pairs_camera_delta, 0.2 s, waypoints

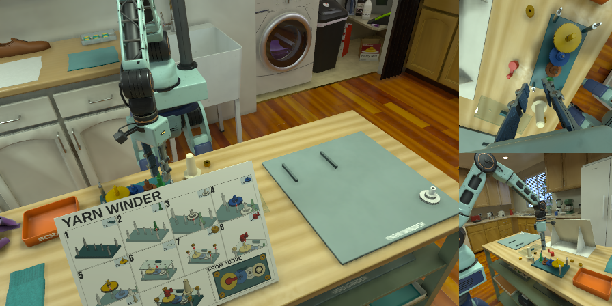R -203 55 973, 6 79 61, -85 -28 45, 34. Base. Camera 740, -6 -79 -61

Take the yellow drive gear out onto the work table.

position x=-91 y=+0 z=-12 rotation rx=+1.1 ry=+16.4 rz=+13.2 | base forward=-1 left=-1 turn_left=+0.1
